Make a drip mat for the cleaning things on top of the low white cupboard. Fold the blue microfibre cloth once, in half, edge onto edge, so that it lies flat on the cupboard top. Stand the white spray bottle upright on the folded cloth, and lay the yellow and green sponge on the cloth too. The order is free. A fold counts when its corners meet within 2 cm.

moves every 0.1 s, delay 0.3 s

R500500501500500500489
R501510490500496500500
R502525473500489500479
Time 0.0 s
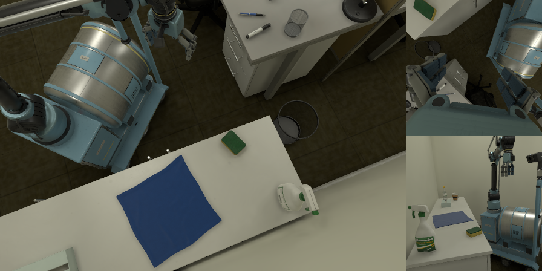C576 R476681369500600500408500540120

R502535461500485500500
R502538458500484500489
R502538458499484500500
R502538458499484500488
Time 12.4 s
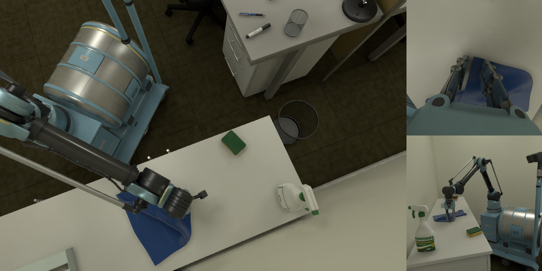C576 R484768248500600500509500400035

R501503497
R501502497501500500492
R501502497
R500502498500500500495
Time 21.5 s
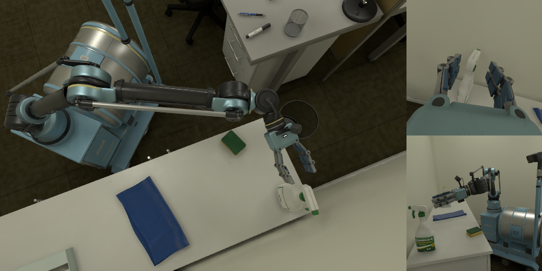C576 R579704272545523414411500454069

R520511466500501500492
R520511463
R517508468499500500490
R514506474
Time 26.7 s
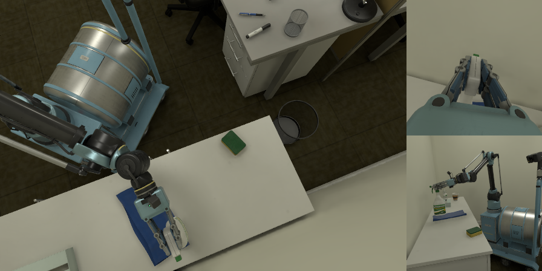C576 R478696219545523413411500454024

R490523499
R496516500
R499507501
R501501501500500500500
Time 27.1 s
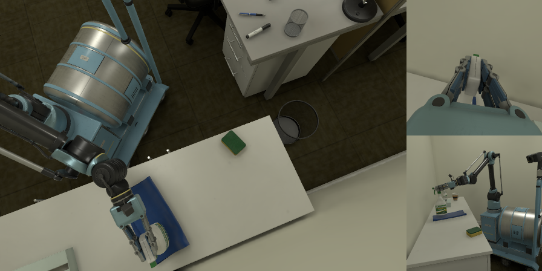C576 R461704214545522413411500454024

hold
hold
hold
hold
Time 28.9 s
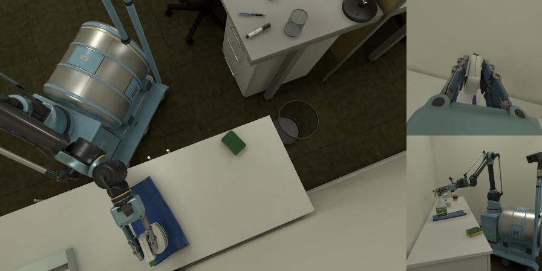C576 R460709213544522413411500454042

hold
hold
R500499503
R496497511
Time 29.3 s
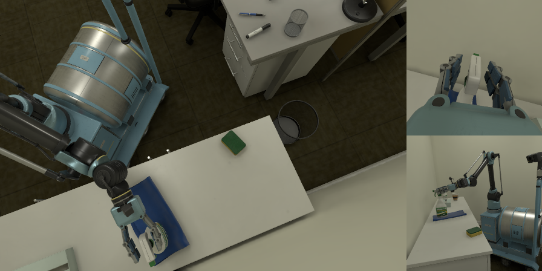C576 R460709213544522413411500454066

R490494522501500501503
R487493535
R489493544502499501504
R497497548505498504500
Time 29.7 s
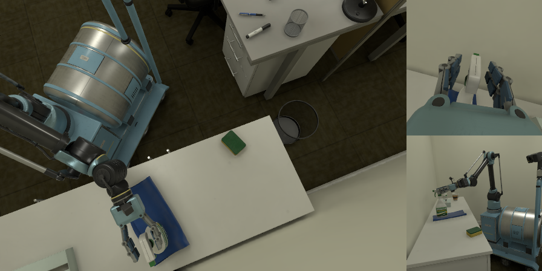C576 R459708215544522413411500454066

R507502549508497506500
R521509547511497508500
R531514542512496509505
R537516539513495509500
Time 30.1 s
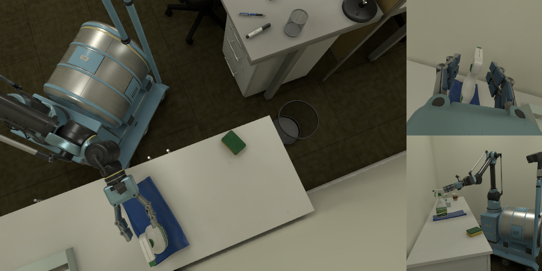C576 R455706231545527415412500453072

R538517537513495509500
R539517536513496509500
R539518536513496509504
R539518537513496509500
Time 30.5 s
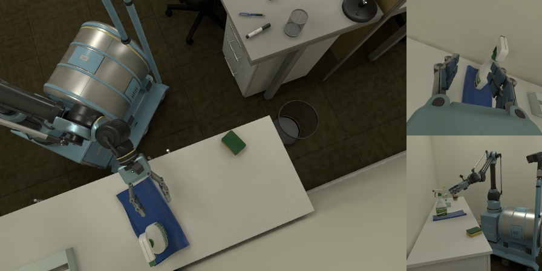C576 R466711249544546423414497449077

R539518536513496509500
R539518536513495509500
R539517536513495509505
R539517536513496509500
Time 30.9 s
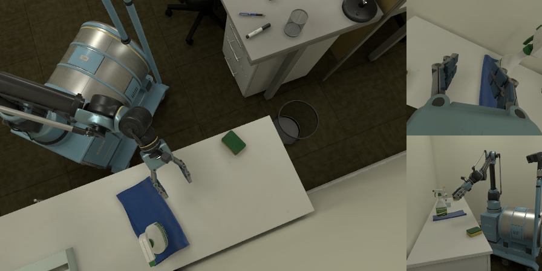C576 R481719265541564435417496444081

R539518537513496509500
R538519536514496508500
R538520536513496508500
R538521535512496508500
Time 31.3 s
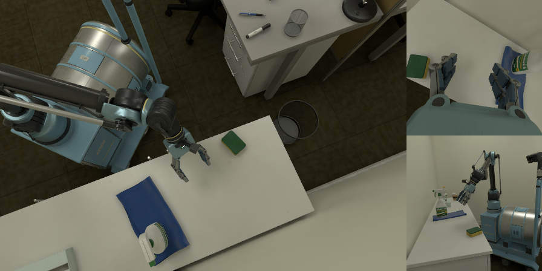C576 R497726279535579450421496439086

R538522535510497506503
R537523534508497505503
R536524534507497505503
R535525533507498505500
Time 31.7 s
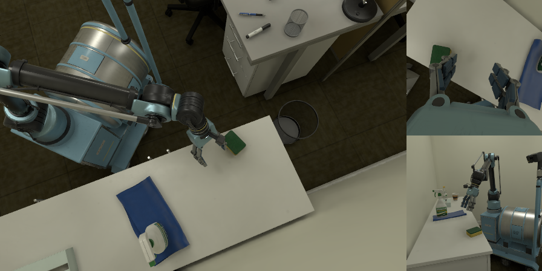C576 R512735295526590466425497434086

R534525532507498504500
R523517521505498502500
R509506508
R501500501501500500500
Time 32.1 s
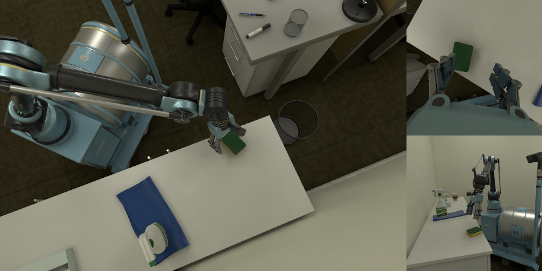C576 R527745308520595477427499431089

hold
R500501500
R501512498
R502525496500501500496
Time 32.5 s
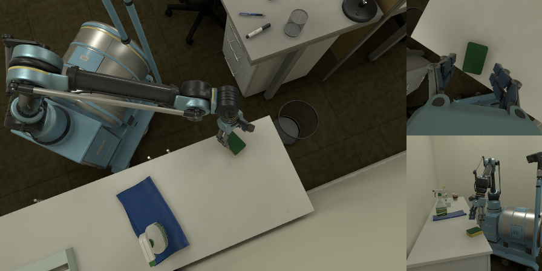C576 R532749314518597481428500430089

R504531495
R504529496500501500494
R505525496
R504519497
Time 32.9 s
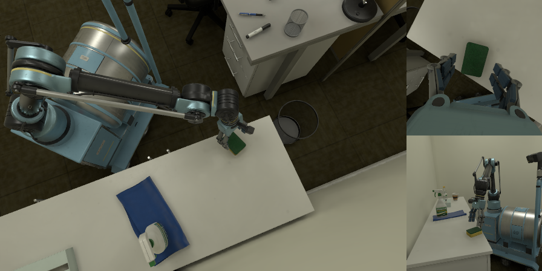C576 R533754313518597482428500431088

R502510499
hold
R500500501
R500500501500500500492
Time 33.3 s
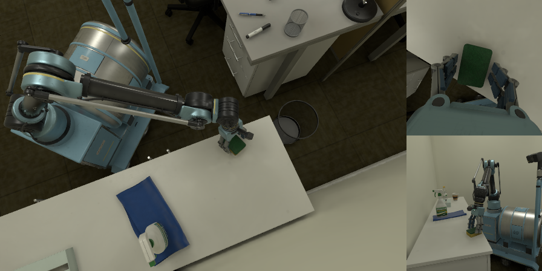C576 R534765311518597482427501431082

hold
hold
hold
R501500501499500500476
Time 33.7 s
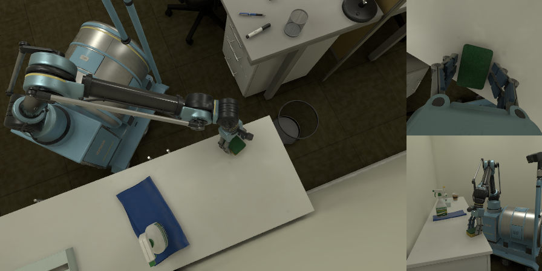C576 R535766311518597482427501431080

hold
hold
hold
R500499500
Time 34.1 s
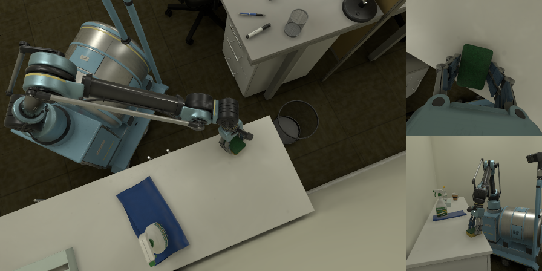C576 R535766311518596481427500431063

R500490500
R500479500
R500473501
R500473501
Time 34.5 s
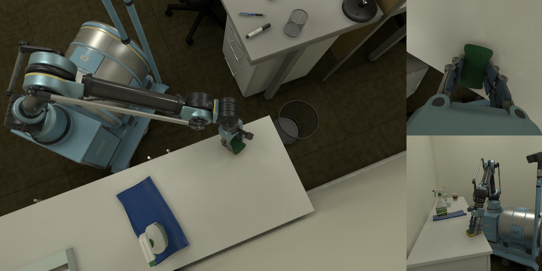C576 R535766311518596481427500431051

R500482501
R501493500
hold
hold
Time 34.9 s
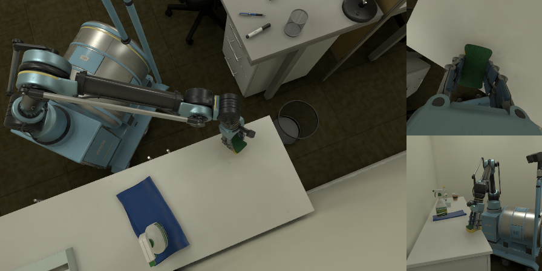C576 R534756311518596481427500431051

R500500501
hold
hold
R500500501
hold
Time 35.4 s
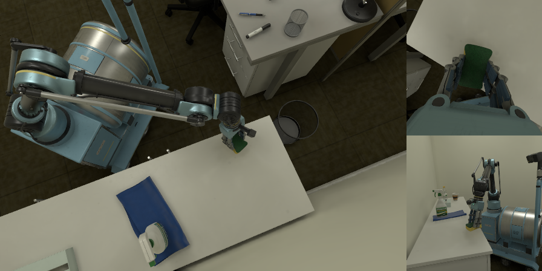C576 R535754311518596481427500431051

hold
R482500489
R464499477
R454498471
R455498473
R455498473
R455498472500500501500
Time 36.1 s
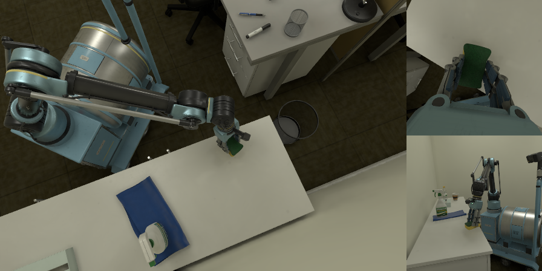C576 R527754306518596481427500431051

R455499472
R455499472
R456498473
R456498473
